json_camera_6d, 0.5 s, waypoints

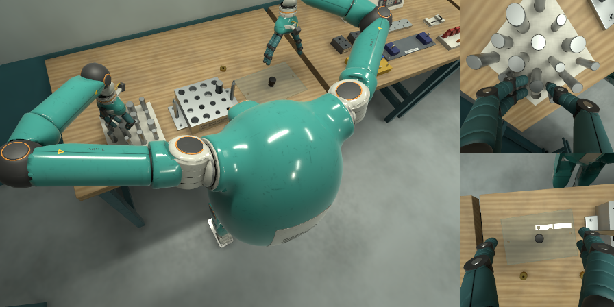R 207 -378 1014, 6 70 71, -91 33 -25, 126, tips 0 -75 146, 12 74 147, -12 74 147. L -378 -102 914, -8 44 89, 93 35 -9, 28, tips 0 23 145, 12 -22 147, -12 -22 147. Base. Camera 1771, 8 -44 -89
{"right": {"position": [0.207, -0.378, 1.014], "rotation": [0.404, 0.635, -0.659, -0.913, 0.326, -0.245], "gripper": 0.126, "thumb": [0.000, -0.075, 0.146], "index": [0.012, 0.074, 0.147], "middle": [-0.012, 0.074, 0.147]}, "left": {"position": [-0.378, -0.102, 0.914], "rotation": [0.349, -0.828, 0.438, 0.934, 0.346, -0.088], "gripper": 0.028, "thumb": [0.000, 0.023, 0.145], "index": [0.012, -0.022, 0.147], "middle": [-0.012, -0.022, 0.147]}, "base": [0.000, 0.000, 0.000]}

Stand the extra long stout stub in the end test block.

{"right": {"position": [0.207, -0.378, 1.015], "rotation": [0.404, 0.634, -0.659, -0.913, 0.326, -0.245], "gripper": 0.126, "thumb": [0.000, -0.075, 0.146], "index": [0.012, 0.074, 0.147], "middle": [-0.012, 0.074, 0.147]}, "left": {"position": [-0.377, -0.097, 0.918], "rotation": [0.340, -0.831, 0.440, 0.937, 0.340, -0.082], "gripper": 0.029, "thumb": [0.000, 0.024, 0.145], "index": [0.012, -0.022, 0.147], "middle": [-0.012, -0.022, 0.146]}, "base": [0.000, 0.000, 0.000]}
